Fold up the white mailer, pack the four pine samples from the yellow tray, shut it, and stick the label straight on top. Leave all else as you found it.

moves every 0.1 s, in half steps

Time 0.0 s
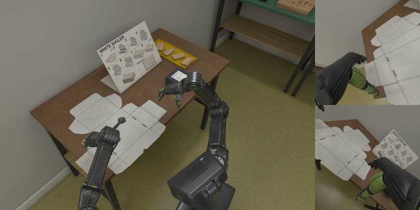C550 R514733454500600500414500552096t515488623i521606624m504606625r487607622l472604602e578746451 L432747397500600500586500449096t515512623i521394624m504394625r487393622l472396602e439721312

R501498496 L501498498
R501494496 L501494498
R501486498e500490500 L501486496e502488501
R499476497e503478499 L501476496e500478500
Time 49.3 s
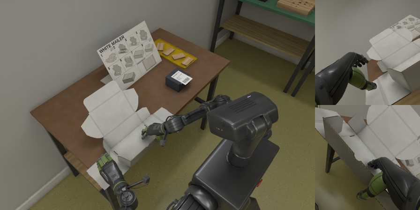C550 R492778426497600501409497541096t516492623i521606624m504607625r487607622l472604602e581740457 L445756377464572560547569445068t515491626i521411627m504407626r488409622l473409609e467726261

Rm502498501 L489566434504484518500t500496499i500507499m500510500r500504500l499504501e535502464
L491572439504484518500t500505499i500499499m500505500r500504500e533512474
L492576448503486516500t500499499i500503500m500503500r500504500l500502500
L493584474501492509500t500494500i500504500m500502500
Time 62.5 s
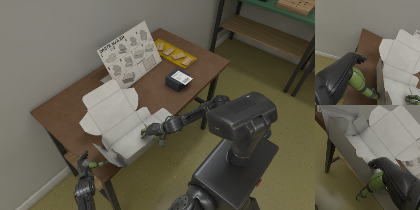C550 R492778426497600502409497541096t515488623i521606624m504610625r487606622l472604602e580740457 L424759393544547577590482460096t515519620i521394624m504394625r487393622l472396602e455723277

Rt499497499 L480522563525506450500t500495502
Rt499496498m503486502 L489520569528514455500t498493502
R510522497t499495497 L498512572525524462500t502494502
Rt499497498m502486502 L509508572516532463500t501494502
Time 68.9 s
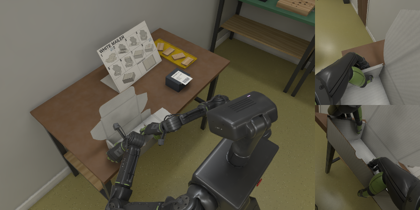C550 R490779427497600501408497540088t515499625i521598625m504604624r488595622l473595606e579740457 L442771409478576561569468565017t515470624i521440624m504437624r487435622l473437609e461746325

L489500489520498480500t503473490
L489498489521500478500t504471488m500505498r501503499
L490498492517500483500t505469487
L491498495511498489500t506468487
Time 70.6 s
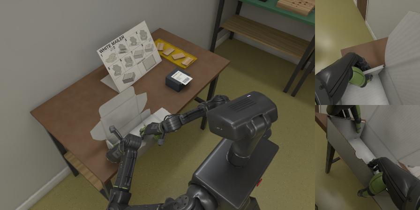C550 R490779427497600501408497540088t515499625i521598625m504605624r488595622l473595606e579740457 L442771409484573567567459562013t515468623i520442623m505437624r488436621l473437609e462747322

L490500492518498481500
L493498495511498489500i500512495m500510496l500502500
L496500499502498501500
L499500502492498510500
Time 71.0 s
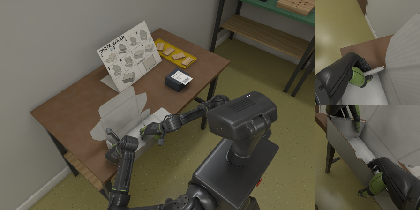C550 R490779427497600501408497540088t515499625i521599625m504605624r488595622l473595606e579740457 L442771409486571569565454561013t514468623i521444623m504437624r488435622l472437609e462747319

L501500503485498516500e495488524
L501500503485498518500
L499500502486498514500
Li499514494r500506498
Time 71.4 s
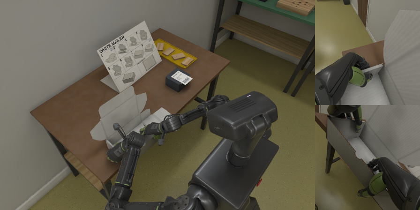C550 R490779427497600501408497540088t515499625i521599625m504605624r488595622l473595606e579740457 L442771409476577559570472566010t516465622i521441623m504438624r487436622l472438609e461745325

hold
Lt506465481i499516493
hold
L495502496506500496500
L493502495514500486500
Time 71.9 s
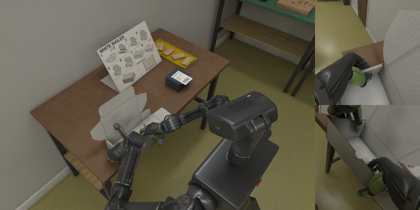C550 R490779427497600501408497540088t515499625i521599625m504605624r488595622l473595606e579740457 L442771409476577559570471565010t516465622i519441623m504438624r487437622l472438609e461746325

L491502495521498478500
L492500493522498476500
L493498495518498481500t506464481i501516494m500513496l501504499
L495498496512498490500
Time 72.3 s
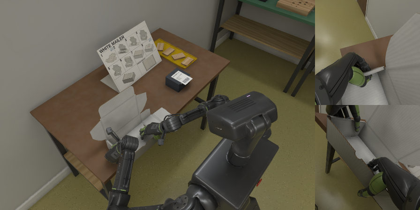C550 R490779427497600501408497540088t515499625i521599625m504605624r488595622l473595606e579740457 L442771409486572568566455561008t514464622i519444622m504438623r487436621l472438609e462747320

L498498499505498498500
L499500502495500507500t508462480i498513494r501506498
L503500503489502513500
L502500505486502514500e496488522
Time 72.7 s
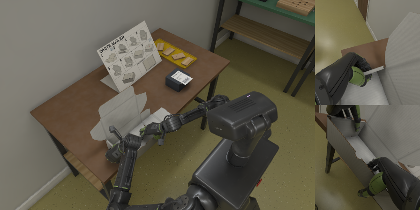C550 R490779427497600501408497540088t515499625i521599625m504605624r488595622l473595606e579740457 L442771409480575563568464564006t515463622i522445623m504440625r488438621l473440609e462747323

L502500505488500510500i498515493r500504499
Ri500498501 L499500502494500504500
L499502502500500500500
hold
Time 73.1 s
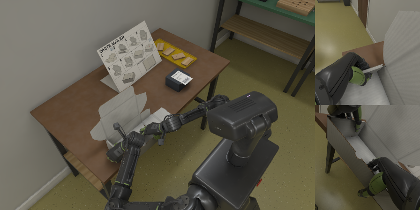C550 R490779427497600501408497540088t515499625i521599625m504605624r488595622l473595606e579740457 L442771409475577559570472566005t515462622i519444623m503440625r487439621l473440609e461745325

hold
Lt504479491i501510496m501507497r500502500l500501500
Rt500501500 Lt500498500i500501500m500501500r500501500l500501500
Lt500502500i500498500m500498500r500498500l500498500
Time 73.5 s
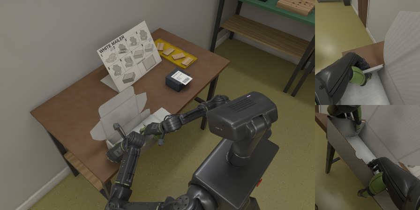C550 R490779427497600501408497540088t515499625i521599625m504605624r488595622l473595606e579740457 L442771409475577559570472566007t515464623i520443624m504440625r487438621l472440609e461745325

L499502502t500504500i499496500m500496500r500496500l500497500
Lt500510500i499489501m500490500r500494500l500492500
Lt500518501i500480501m500485500r500488500l498484501
Rt500499500 Lt500515501i501486501m500489500l499486500
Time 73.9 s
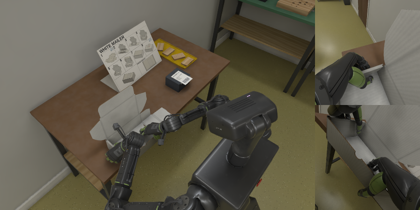C550 R490779427497600501408497540087t515499625i521599625m504605624r488595622l473595606e579740457 L442771409476577559570471566026t515473623i519432625m503431625r487432621l472432609e461745325

Lr500492500l500490500
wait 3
Rt500501500
hold
hold
Lt500499501
hold
L501500498
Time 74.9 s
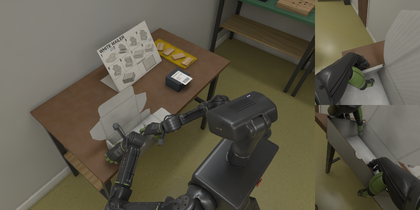C550 R490779427497600501408497540088t515499625i521599625m504605624r488595622l473595606e579740457 L442771409476577559570471566042t515482624i520425625m504425625r487424621l472422609e461745325

hold
Rt500499500 L501500498
hold
hold
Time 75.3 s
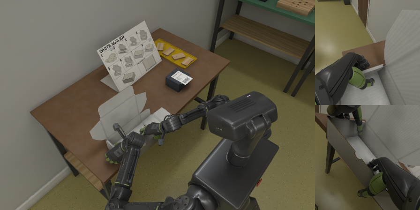C550 R490779427497600501408497540089t515498625i521599625m504605624r488595622l473595606e579740457 L442771409476577559570471566042t515481625i520425625m504425625r487424621l472422609e461745325

L507464488484514503500r500501500
L515428476468528505500t500499500i501499501l500502500
Rt500501500 L522422481461534507500t501493499i500502500m501501500e453418517
L525440490457536505500t500497499i500503500m500503500r500503500l500503500e443382521
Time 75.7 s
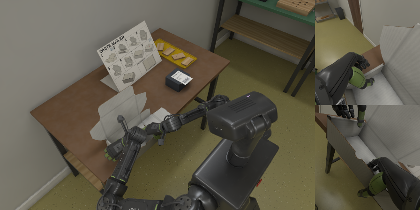C550 R490779427497600501408497540089t515498625i521599625m504605624r488595622l473595606e579740457 L446759405483588545583488555038t515478624i521425625m504425625r487425621l472424609e456736327

L520462497455536506500t501487498i500506499m500503500e458388527
L517482506455538506500t500500501i500503500m500503500r500503500l500503500e480414535
L518492515456538505500t501489498i500505499l500502500e493436540
L521494519456538505500t500504501i500502501m500503501r500503500l500503500e500440545
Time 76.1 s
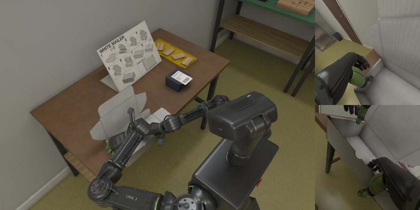C550 R490779427497600501408497540088t515499625i521598625m504605624r488595622l473595606e579740457 L450756405488598518595506531026t516471624i521431625m504429625r487428621l472427609e450717334

L522498517457536505500t500494499i500503500m500502500e506438547
L516502515464532506500t499506501i500500501m500502500e508438541
L509514510478520502500e507454528
L503526503e503472514
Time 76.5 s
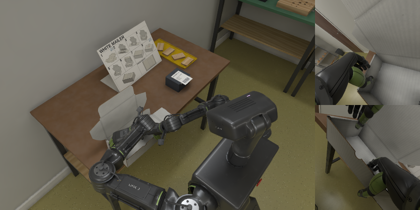C550 R490779427497600501408497540088t515499625i521598625m504605624r488595622l473595606e579740457 L453757407486599499598514511028t515473624i521431625m504431625r487431621l472428609e451705342

L500532500e502484507
Re496496500 L502530501500500500500e503490508
L504530501e502496505
R506518500i500498500l500498501 L504522501t500504500i500496500m500494504r500496500l500496500e502492505
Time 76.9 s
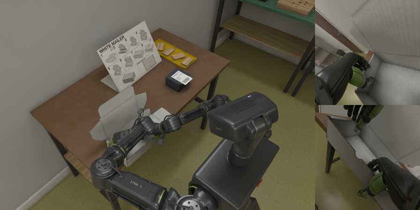C550 R490779427497600501408497540089t515499625i521599625m504606624r488595622l473595606e579739457 L453760407484599498598516510029t515476624i521431626m504432622r487431621l472428609e452700344

R510502497t500498500i500499500m500497501r500502500l500500501e494500498 L506498502m500493505e502468505
R512478496t500494500i500502500m500497502r500506500l500503499e492488505 L505472504500504494500t500505500i500495500m500490505r500495500l500495500e502446501
R515450493t500490498i500506499m500499501r500509500l499510495e489474513 L505462504501520496500m500490504e496450483
R520424493i500507499r500509500l500508496 L508464501501540496500t501502500i500497500m500497500r500497500l500498500e487462465
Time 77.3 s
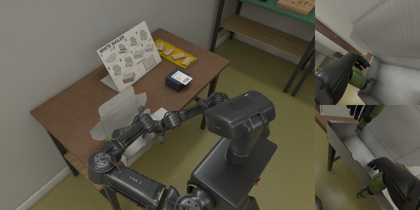C550 R493772427502600499409502541096t515492624i521603625m504605625r488602622l473599605e578737458 L454755409486599499599514500042t515481624i521426626m504422627r487425621l472423609e452691344

R523410490t500495499r500507500l499507496 L510478497500556496500m500501499
R523408496498500499500t500503501i500496501m500495500r500497500l500499500 L507490498498566493500t500502500l500499500
R519420522486506508500t500510502i500492502m500498500l500498501 L505496504498572493500m500501499l500499500
R517438551473512515500t500509501i500497501m500495500r500496499l500496502 L504498506498572493500t500502500i500499500r500499500l500498500e482492433
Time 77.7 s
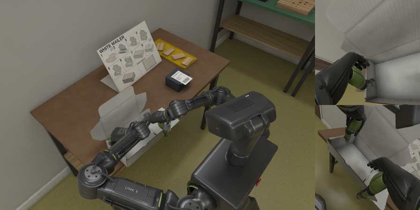C550 R497754429497600492410501543091t515495625i521600626m504603625r488601622l473598606e579730462 L455754409492600503587509452043t515482624i521424626m504424626r487424621l473422609e448688331

R516460577462516522500t500506500i500490500m500488500r500490499l499495502 L506500507498572495500
R517474592455520528500t500508500i500490500r500489500l500491503 L508502507498572495500
R514476599453522529500t500512500i500490499m500488500r500488500l500489502 L509512505498572495500
R513476590457522529500t500513500i500491499m500489500r500489500l500495501 L509524504497570497500e495508468
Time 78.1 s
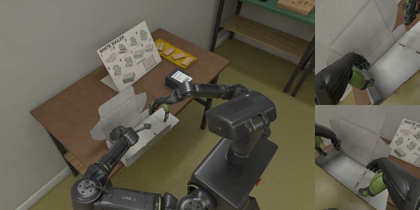C550 R499748447475589463417500556068t515506625i521589625m504589625r488589622l473585610e601729464 L457756411497600503551504414045t515483624i521423626m504424625r487423621l473421609e445688319

R507482556474514518500t500505500i500499500m500498500r500495500l499500499 L507536503497572497500e497504480
Rt501519498i500490500m500493499r500495500l499500499 L507540503497572497500e500504496
Rt500504500i500497500m500499500 L506540502497564497500e501502509
R500498496t501520497i500487499m500493499 L505534504496558499500e502498518
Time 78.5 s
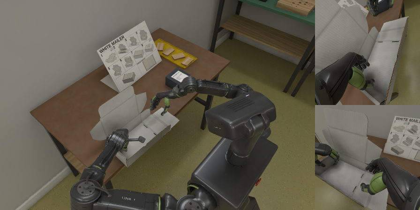C550 R499746452469585457419500559049t515519624i521581625m504583625r488583622l472585609e607728464 L459764412500600500503500400045t515483624i521423626m504424625r487423621l473421609e445688317

Rt499493501i500501500m500499501 L505540504498556499500
R503500499i500501500 L507562505500554500500
L506572502500544500500
L503560499502524501500
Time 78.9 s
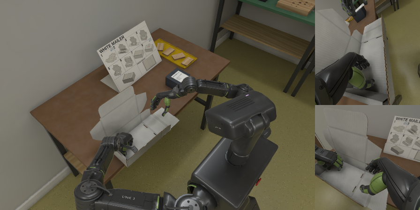C550 R499747452469585457419500559053t514514625i521581625m504582626r488583622l472584609e608728464 L460776413500600499471499404045t515483624i521423626m504424625r487423621l473421609e445698321

R501498496499500502500 L499538497502508501500
Lm500499500
hold
hold
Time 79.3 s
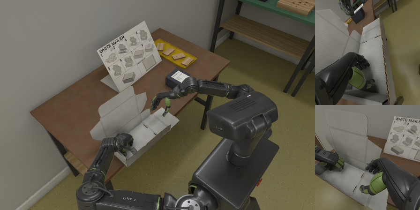C550 R500746452468584457419500559054t514513625i521581625m504582626r488583622l472584609e608728464 L460778414500600501468501405045t516484624i521425625m504424625r487423621l473421609e445701322

R496500500 Lt499499500i500498500
R504508512497504501500t501498500i500502500m500501500r500501500l500501500 Lm500499500
R519526541492510505500 Li500497500
R529542564488516510500t500497500i500503500m500502500r500502500l500502500 Lt498498501
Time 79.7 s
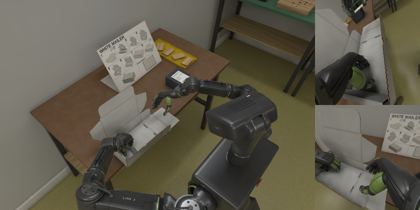C550 R502750458464582455422500563057t515511625i521583625m504583626r488583622l472585609e611729463 L460778414500600501467501405045t516484624i521424625m504423625r487423621l473421609e445701322

R528548573487518512500
R515552568488516510500i500501500 Lm500499501
R488558560493510508500
R463560546496504505500 Li500498501
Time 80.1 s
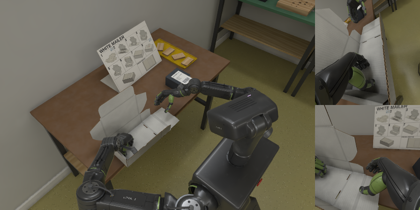C550 R502762472454575453428500570060t515510625i521584625m504584626r488585622l472587609e617731460 L460778414500600500468500405045t516484625i521423625m504423625r487423621l473421609e445701322

R449558528497500503500e448532497 Lt498498500i500498501
R445546503
R446526469 Lt497498500
R465510444504504500500
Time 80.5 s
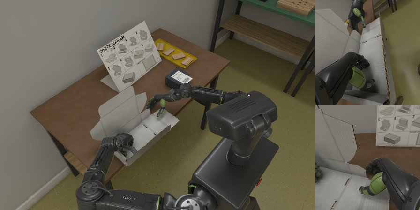C550 R491771470453574452428500570060t515510625i521584625m504584626r488585622l472587609e606738459 L460778414500600500468500405045t516484625i521424626m504424625r487423621l473421609e445701322

R504496439513508499500 Lt497497500
R528490436520510497500
R526486431524508494500
R510488429525506490500
